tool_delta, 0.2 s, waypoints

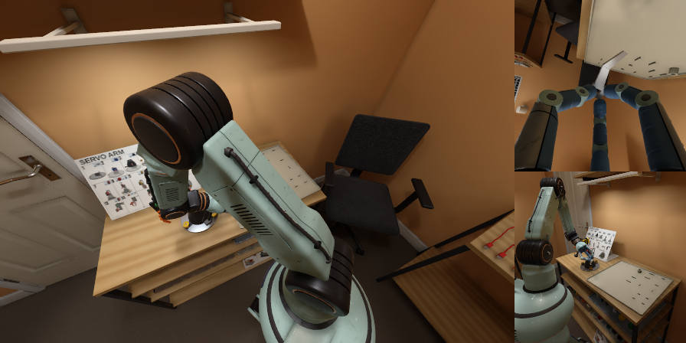R -67 577 373, 71 56 43, -37 -21 90, 12, tips 0 -14 145, 12 7 145, -12 7 145. Base. Head -48 48. Camera 1553, 0 74 67, 100 0 0

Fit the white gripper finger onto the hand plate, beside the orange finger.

R502506494488493490488t500503499i495498498m505497498 B500500500
